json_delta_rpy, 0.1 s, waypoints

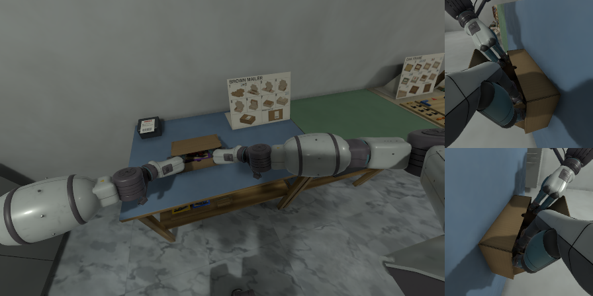R 663 -112 89, 87 1 -49, -1 100 0, 1, tips 20 45 154, 31 67 156, 6 67 153. L 661 100 90, 87 0 -49, 0 100 -1, 1, tips 21 -43 153, 29 -65 154, 6 -64 153. Base. Head -13 48. Camera 189 -18 645, 65 -15 -75, -23 -97 0

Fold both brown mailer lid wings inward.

{"right": {"position": {"x": -0.3, "y": -1.8, "z": 3.5}, "rotation": {"roll": 0.0, "pitch": 1.5, "yaw": 0.0}, "grip": 0.03, "thumb": {"thumb_x": 2.0, "thumb_y": -0.7, "thumb_z": -0.1}, "index": {"index_x": 0.0, "index_y": 1.7, "index_z": 0.0}, "middle": {"middle_x": 0.0, "middle_y": 2.7, "middle_z": 0.0}}, "left": {"position": {"x": -0.1, "y": -0.2, "z": 3.9}, "rotation": {"roll": 0.3, "pitch": 1.2, "yaw": 0.0}, "grip": 0.02, "thumb": {"thumb_x": 0.1, "thumb_y": 0.7, "thumb_z": -0.9}, "index": {"index_x": -0.8, "index_y": -1.7, "index_z": -0.7}, "middle": {"middle_x": 0.0, "middle_y": -2.8, "middle_z": 0.0}}, "base": {"forward": -0.2, "left": -0.3, "turn_left": 0.0}, "head": {"pan": 0.1, "tilt": -0.1}}
